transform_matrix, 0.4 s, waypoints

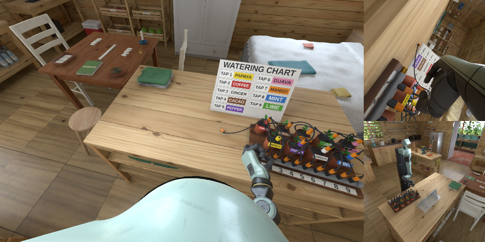R 469 -260 927, 78 -60 -17, 61 79 0, 12, tips 22 34 129, 24 79 131, 8 53 89, -13 49 79. Base. Camera 102 18 1522, 59 15 -79, 25 -97 0
matrix: -0.141 0.607 0.782 0.469 0.102 0.795 -0.599 -0.260 -0.985 -0.005 -0.173 0.927; gripper: 0.012; thumb: 0.022 0.034 0.129; index: 0.024 0.079 0.131; middle: 0.008 0.053 0.089; ring: -0.013 0.049 0.079
base: 0.000 0.000 0.000

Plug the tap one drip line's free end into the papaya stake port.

matrix: -0.284 0.704 0.651 0.493 0.495 0.689 -0.529 -0.194 -0.821 0.172 -0.544 0.945; gripper: 0.013; index: 0.023 0.079 0.131
